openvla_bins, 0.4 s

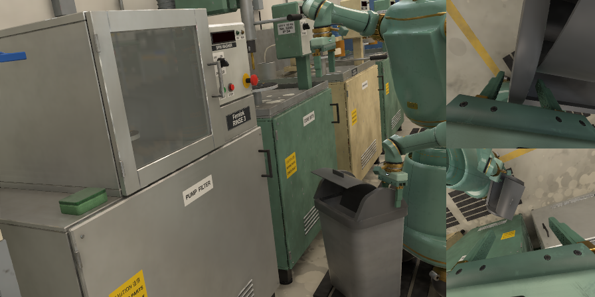R 365 -276 1582, 13 96 25, -57 28 -78, 110. L 634 199 1677, 2 98 21, -29 -19 94, 65. Camera 1117, -14 -96 -24

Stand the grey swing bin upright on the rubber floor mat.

128 128 128 128 128 128 255 122 133 121 126 121 127 150
